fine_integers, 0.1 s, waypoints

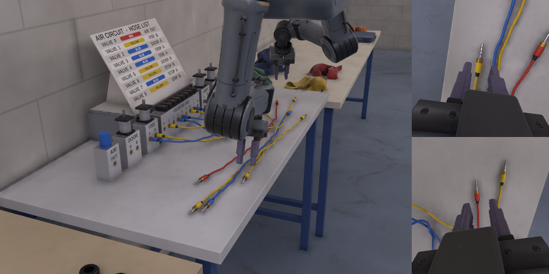R 241 -689 134, 12 -35 -93, -93 -38 2, 30. L 150 -14 56, -2 34 -94, 100 3 0, 30. Base. Camera -253 1106 625, 40 -83 -38, -91 -42 -3
24102,-68896,13425,23942,-16001,4384,2957,15005,-1420,5625,-19956,-20580,-3480,2959,0,0,0

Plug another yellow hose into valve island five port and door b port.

22732,-71359,12678,23258,-16878,4211,2958,15030,-1389,5685,-20088,-20510,-3557,2959,8,6,-1
